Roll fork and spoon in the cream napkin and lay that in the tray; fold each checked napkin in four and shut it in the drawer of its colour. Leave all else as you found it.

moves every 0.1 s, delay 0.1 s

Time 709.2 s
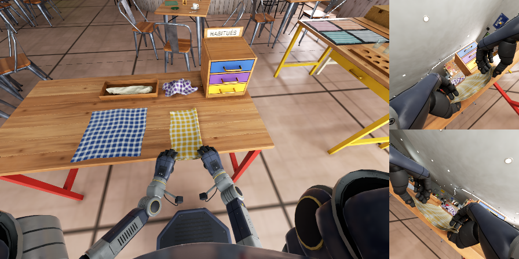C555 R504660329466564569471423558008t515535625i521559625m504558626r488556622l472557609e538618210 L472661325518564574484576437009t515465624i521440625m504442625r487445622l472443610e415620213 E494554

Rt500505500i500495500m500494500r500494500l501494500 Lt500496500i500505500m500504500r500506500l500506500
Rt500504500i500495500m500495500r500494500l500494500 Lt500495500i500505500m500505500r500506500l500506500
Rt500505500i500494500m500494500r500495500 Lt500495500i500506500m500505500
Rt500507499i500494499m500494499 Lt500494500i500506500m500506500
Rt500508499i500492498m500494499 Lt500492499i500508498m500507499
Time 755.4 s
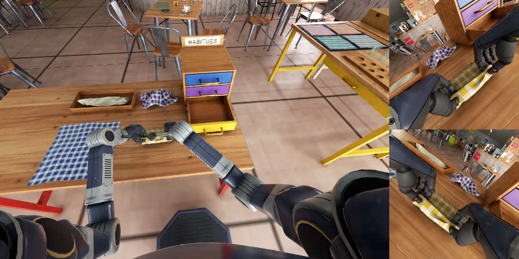C555 R464652346482598498468497595000t518546621i522560625m504560625r487554621l473556609e543624277 L432652343518598501490503401000t518455621i521440626m505442625r487446622l472444610e430628245 E494554

hold
Lr500501500l500501500
Lm500507498
hold
R501498499 L501498499m500507497
R501494500502500500500 L500493500502500500500i499515495r500501500l500501500
R501489502503499500500 L500488502503501501500t500483493
R501486503504499500500 L500485503504501501500i499515494m500507497
R500483504505499500500 L500482503505501501500
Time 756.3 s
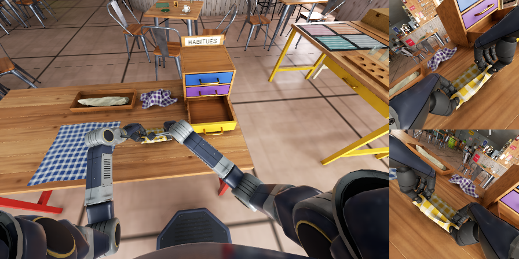C555 R464649347482598500468494594000t518546621i522560625m504560625r487554621l473556609e543624278 L432649344517598504489506401000t518455622i521440626m504442625r487448622l472446610e429628245 E494554

R500481504505499500500 L500480503505501501500t500483492i499516494m500508497r500501500
R500480504505499500500 L500479504505501501500l500501500e491497504
R500479505505499501500e502497508 L500479504505502501500
R500479505506498501500 L500479503505502500500t500483492i499517494
R501479504506498500500 L500479503506501500500
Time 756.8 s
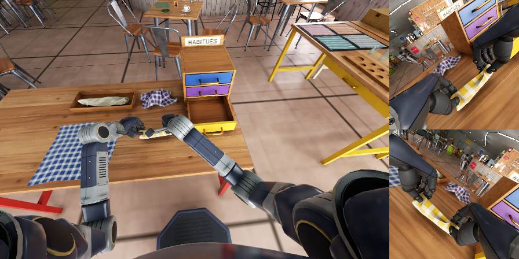C555 R463638350481598509466485593000t518546621i522560625m504560625r487554621l473556609e543622281 L432638347516598513486515402000t518454622i521440626m504442626r487448622l472447610e426627247 E494554

R501480502505499500500 L501479503506501501500
R501480502505499500500 L501479502506501501500t500482491m501508496
R501480502506499500500 L501480502505501501500
R501480502506499501500 L500480502506501501500r500501500
R501480502506499501500 L501479503506501501500
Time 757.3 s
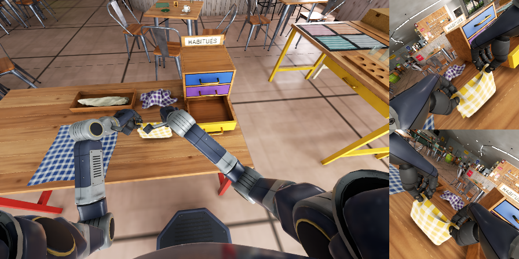C555 R463627352481596519464475590000t518546621i522560626m504560625r487554621l473556609e543621283 L432627349515596523484525405000t518454622i522440626m504443626r487449622l472447610e424626248 E494554

R501480502506499501500 L501479502506501501500
R502480502506499500500 L501480502506501500500
R502479502506499500500 L502480502506501500500
R502479502506499501500 L502480501506501501500
R502481502506499501500 L502481501506501501500
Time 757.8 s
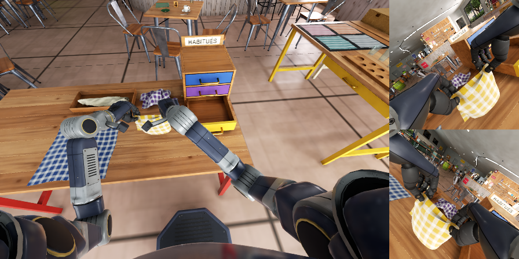C555 R464616354479593529462465586000t518546621i522561626m504560625r487554621l473556609e542620285 L432616351514593533482535408000t518454622i522440626m504443626r487449622l472447610e422626250 E494554

R503482501506499501500 L502481501506501501500
R503482500505499500500 L502482500505501501500
R503483499505500500500 L503483499505500500500
R503483499505500500500 L504483499505500500500
R504483499504500500500 L505484499504500501500
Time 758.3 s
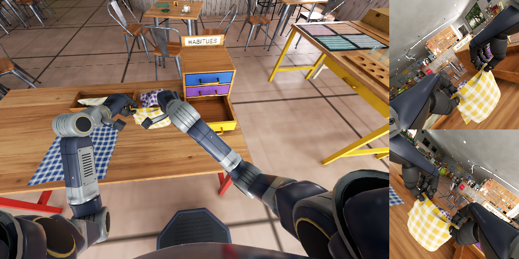C555 R464607355478590538462456581000t518546621i522561626m504560625r487554621l473556609e542620286 L433607352513590542480544412000t518454622i522440626m504443626r487449622l472447610e421625252 E494554

R505484499504500500500 L505484498504500501500
R506486499504500501500 L505485498504500501500
R505488498503500501500 L505487499503500501500
R504491499502500500500i499485495 L504491499502500500500
R503495499 L502495499
